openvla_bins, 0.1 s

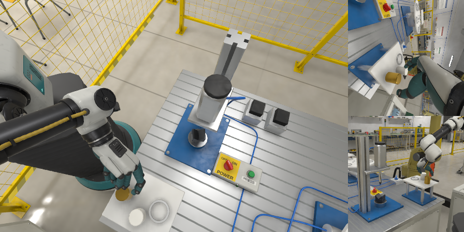R -141 180 473, -21 87 44, 94 30 -15, 68, tips 15 5 124, 23 89 125, 6 88 125, -10 40 66, -21 39 60. Camera 716, 0 -43 -90

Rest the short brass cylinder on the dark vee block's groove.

128 130 131 128 128 128 178 128 130 128 128 127 128 128 127 128 128 128 128 128 128 128
